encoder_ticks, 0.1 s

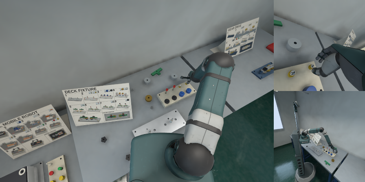R joints 22 69 84 -13 0, 665 -233 79, 5 -2 -100, 92 -38 5, 29, tips 15 25 124, 24 69 125, 6 69 125. Torso joints 860. Base. Head 2 58. Camera 9 175 948, 53 2 -85, 3 -100 0
2302,2833,3004,1902,2048,29,15,25,124,24,69,125,6,69,125,860,0,0,2048,2069,2709

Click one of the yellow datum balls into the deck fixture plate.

2300,2864,2984,1891,2050,30,15,24,124,24,69,125,7,69,125,860,0,0,2048,2069,2707
